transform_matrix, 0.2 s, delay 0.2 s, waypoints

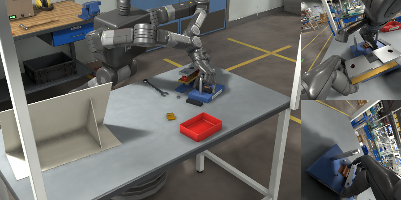R 562 -20 39, 0 -36 -93, 100 1 0, 61, tips 15 -5 125, 15 99 125, 6 43 74, -10 40 66, -22 39 60. L 439 130 39, 0 -42 -91, -100 0 0, 32, tips 16 -13 124, 14 -76 125, 6 -45 63, -10 -43 56, -22 -42 51. Base. Camera 1408 -1533 909, -54 69 -47, 80 60 -4
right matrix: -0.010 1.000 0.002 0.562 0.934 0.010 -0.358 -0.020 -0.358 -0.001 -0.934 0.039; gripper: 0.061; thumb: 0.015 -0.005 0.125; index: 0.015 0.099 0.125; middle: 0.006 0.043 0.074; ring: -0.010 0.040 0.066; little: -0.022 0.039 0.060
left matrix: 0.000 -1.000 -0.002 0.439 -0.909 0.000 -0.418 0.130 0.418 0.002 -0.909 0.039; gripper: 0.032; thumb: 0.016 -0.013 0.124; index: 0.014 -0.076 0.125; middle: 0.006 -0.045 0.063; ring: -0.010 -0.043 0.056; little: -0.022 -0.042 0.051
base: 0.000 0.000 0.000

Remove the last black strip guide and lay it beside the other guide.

right matrix: -0.009 1.000 0.003 0.563 0.934 0.010 -0.357 -0.022 -0.357 -0.001 -0.934 0.039; gripper: 0.036; thumb: 0.015 0.010 0.125; index: 0.015 0.081 0.126; middle: 0.006 0.043 0.073; little: -0.021 0.039 0.060
left matrix: -0.004 -1.000 0.006 0.439 -0.909 0.001 -0.416 0.130 0.416 -0.007 -0.909 0.041; gripper: 0.017; thumb: 0.017 -0.027 0.123; index: 0.016 -0.063 0.123; ring: -0.010 -0.044 0.056; little: -0.021 -0.040 0.052
